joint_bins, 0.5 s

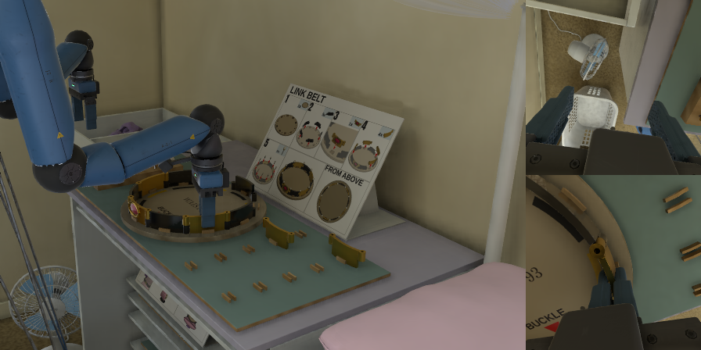R joints -4 2 101 0 -103 21, 446 -193 52, 0 0 -100, -30 -95 0, 8. L joints 37 12 101 0 -113 -37, 418 467 123, 0 0 -100, 0 -100 0, 94. Torso joints 698. Base. Camera -216 -1350 648, 54 77 -34, 82 -57 2

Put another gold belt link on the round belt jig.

128 128 131 128 125 128 81 128 128 128 128 128 128 255 128 128 128 128
